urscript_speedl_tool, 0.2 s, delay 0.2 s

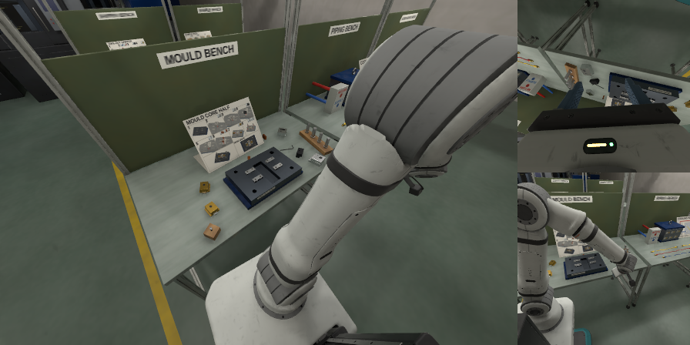R 379 471 434, -12 82 57, -69 34 -64, 79. Base. Head -29 47. Camera 714, 0 73 68, 100 0 0

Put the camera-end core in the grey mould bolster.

speedl(in_tool([-0.064, -0.078, 0.107, -0.10, 0.64, -0.85]), a=5)
rq_move(72)
set_base([0.000, 0.000, 0.00])
set_head([0.00, 0.00])
